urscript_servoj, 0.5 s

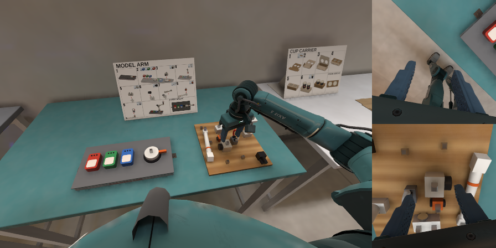R joints 50 48 -54 101 -114 99 30, 457 -258 97, 0 0 -100, -22 97 0, 60. L joints 99 96 -87 123 96 -101 59, 310 420 248, 0 0 -100, 52 -85 0, 55. Torso joints 485. Base. Head -10 45. Camera 110 -14 553, 70 -12 -71, -17 -99 0
servoj([0.8782, 0.8342, -0.9373, 1.7638, -1.9949, 1.7291, 0.5247]) # right
rq_move(115) # right
servoj([1.7361, 1.6680, -1.5192, 2.1435, 1.6753, -1.7579, 1.0320]) # left
rq_move(128) # left
set_torso([0.485])
set_base([0.000, 0.000, 0.0000])
set_head([-0.1688, 0.7870])

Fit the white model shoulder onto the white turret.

servoj([0.8518, 0.7835, -0.9349, 1.7059, -2.0459, 1.7092, 0.7445]) # right
set_base([0.000, 0.000, -0.0001])
